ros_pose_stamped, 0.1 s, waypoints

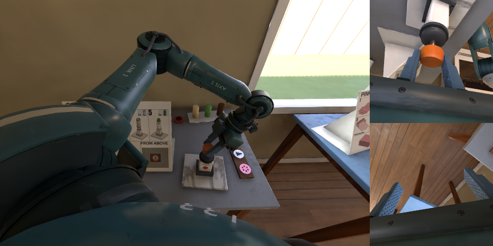R 395 -247 313, 0 0 -100, 0 100 0, 110. L 350 185 170, -35 36 -87, -72 -70 0, 38. Base. Head 43 42. Camera 90 57 538, 54 51 -67, 68 -73 0
right_pose: {position: {x: 0.3952, y: -0.2468, z: 0.3133}, orientation: {x: 0.000, y: 1.000, z: 0.000, w: 0.000}}
right_gripper: {position: 0.1100}
left_pose: {position: {x: 0.3499, y: 0.1850, z: 0.1699}, orientation: {x: -0.890, y: 0.377, z: 0.237, w: 0.101}}
left_gripper: {position: 0.0383}
base: {forward: 0.0000, left: 0.0000, turn_left: 0.000}
head: {pan: 0.749, tilt: 0.734}

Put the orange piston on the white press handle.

right_pose: {position: {x: 0.3959, y: -0.2462, z: 0.3139}, orientation: {x: 0.000, y: 1.000, z: 0.000, w: 0.000}}
left_pose: {position: {x: 0.3500, y: 0.1879, z: 0.1579}, orientation: {x: -0.890, y: 0.377, z: 0.237, w: 0.101}}
left_gripper: {position: 0.0321}
base: {forward: 0.0002, left: 0.0003, turn_left: 0.000}
head: {pan: 0.733, tilt: 0.732}
